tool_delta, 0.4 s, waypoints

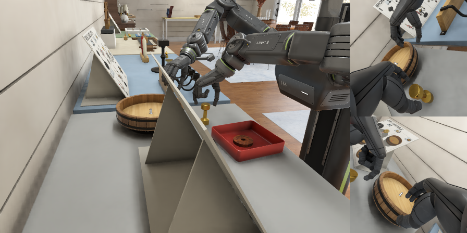R 3 261 856, -22 93 -30, -56 -37 -74, 40, tips 13 13 105, 18 65 105, 4 65 105, -10 65 102, -23 68 92. L 101 287 764, 0 100 0, 98 0 -20, 31, tips 13 -9 105, 13 -69 105, 5 -37 63, -8 -34 56, -18 -33 50. Base. Camera 366, 0 41 91, 100 -1 0

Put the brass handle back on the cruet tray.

R496490492503499503501t500500500i500500499m500500500r500500500l500500500 L500501513500500500501t500500500i500500500m500499500r500500500l501500499 B500500500
